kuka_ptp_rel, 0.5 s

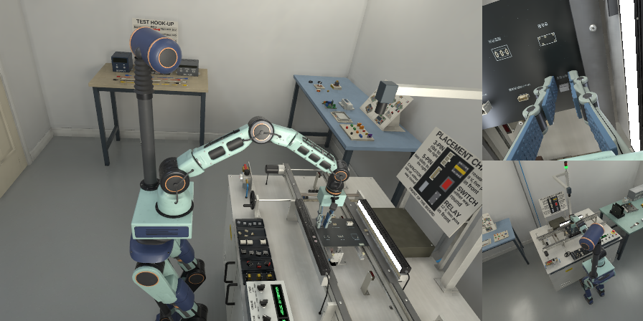R joints -9 54 -20 67 20 62 -103, 657 -9 121, 0 4 -100, -100 0 0, 21. Torso joints 377. Base. Camera 118 -1007 1066, 13 84 -53, 99 -10 9

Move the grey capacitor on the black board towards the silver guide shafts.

PTP_REL {A1 -0.17, A2 -2.01, A3 -0.12, A4 0.43, A5 -0.62, A6 1.42, A7 0.32}
GRIP(21.1)
